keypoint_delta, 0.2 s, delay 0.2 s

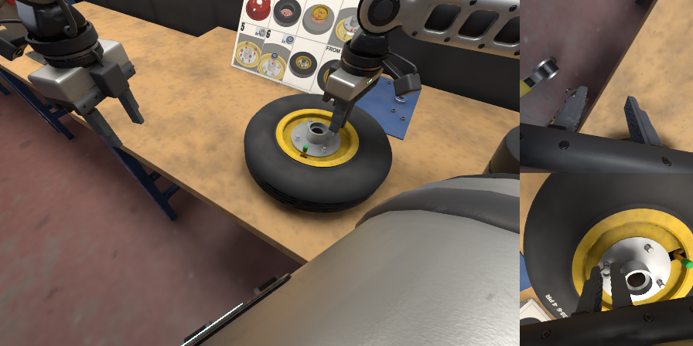R 164 305 349, 0 100 0, -70 0 -71, 12. L -234 256 283, 0 100 0, 30 0 95, 50. Base. Head -32 54. Camera 408, 0 81 59, 100 0 0

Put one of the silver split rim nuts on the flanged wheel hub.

R500515499492501492508501508 B500500500
